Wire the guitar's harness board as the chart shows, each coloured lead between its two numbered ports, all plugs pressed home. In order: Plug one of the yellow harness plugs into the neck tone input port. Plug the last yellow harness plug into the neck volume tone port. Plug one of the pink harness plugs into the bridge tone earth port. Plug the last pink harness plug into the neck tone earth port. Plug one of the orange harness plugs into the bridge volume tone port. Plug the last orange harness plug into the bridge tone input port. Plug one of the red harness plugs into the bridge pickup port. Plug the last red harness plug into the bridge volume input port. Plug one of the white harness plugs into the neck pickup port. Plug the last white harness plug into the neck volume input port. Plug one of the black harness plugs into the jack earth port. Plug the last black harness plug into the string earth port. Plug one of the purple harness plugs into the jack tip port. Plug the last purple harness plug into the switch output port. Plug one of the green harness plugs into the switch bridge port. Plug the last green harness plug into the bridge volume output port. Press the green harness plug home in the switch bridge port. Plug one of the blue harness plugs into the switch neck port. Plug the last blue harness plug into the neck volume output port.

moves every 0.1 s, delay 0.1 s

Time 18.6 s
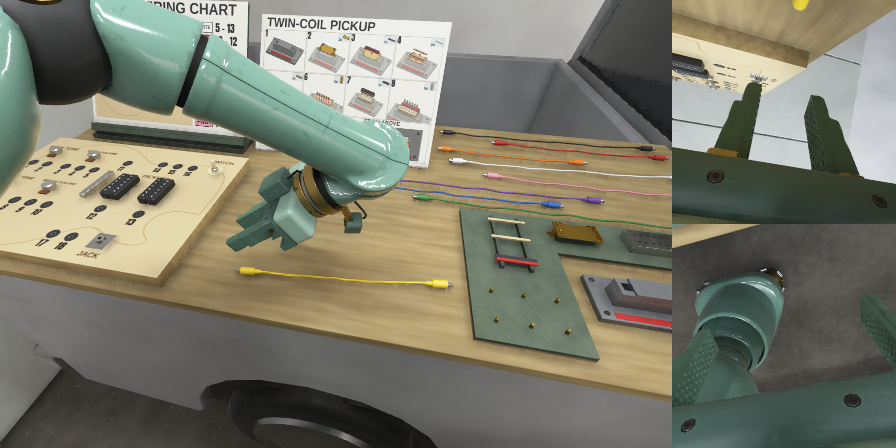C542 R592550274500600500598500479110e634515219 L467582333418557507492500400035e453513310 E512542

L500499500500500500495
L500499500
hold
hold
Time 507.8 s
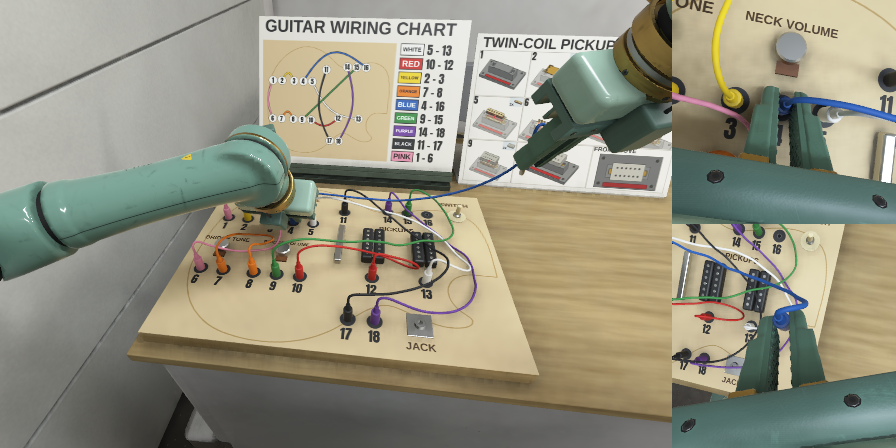C541 R555548329486587548596499529010e623513264 L484595362509581557599500484010e414555298 E500541

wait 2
L500504499
L500502500
L500501499
L499499499
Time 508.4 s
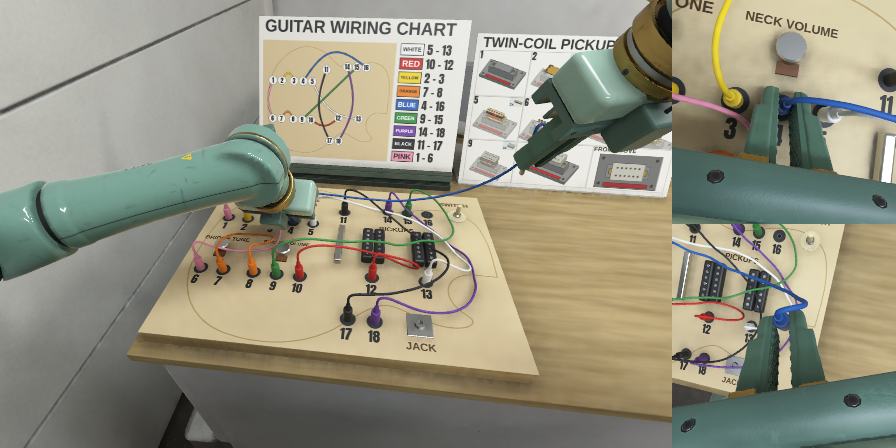C541 R555548329486587548596499529010e623513264 L484595362509582557599500484010e414555298 E500541

L499498499
L500497499
hold
hold
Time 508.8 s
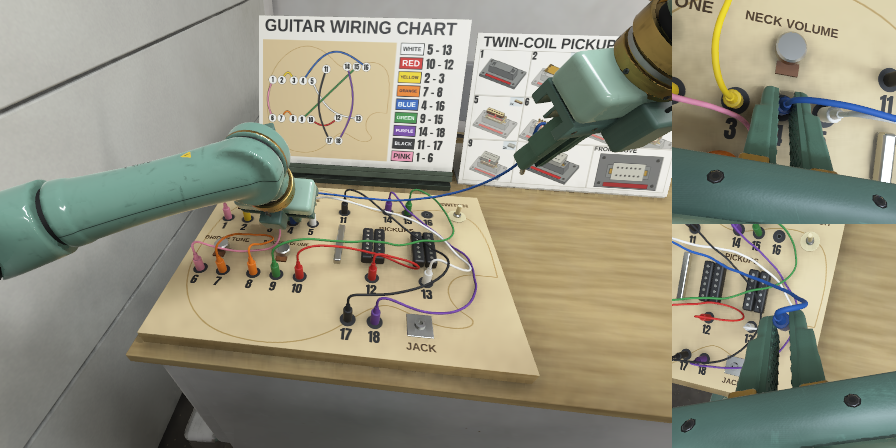C541 R555548329486587548596499529010e623513264 L484595362509582556599500484010e414554297 E500541

L499498499
L499499499500500500515
L499500499500500500512
hold
L500500500
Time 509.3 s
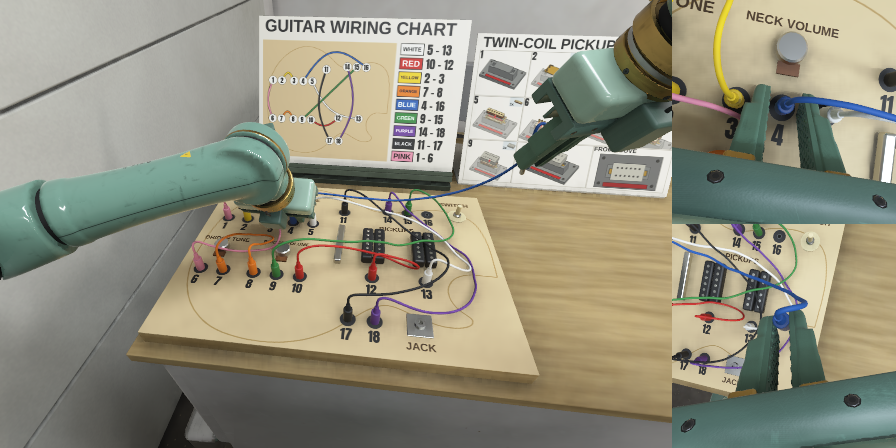C541 R555548329486587548596499529010e623513264 L483595362509582556599500484022e414554297 E500541

hold
hold
hold
L500498498
L500495496
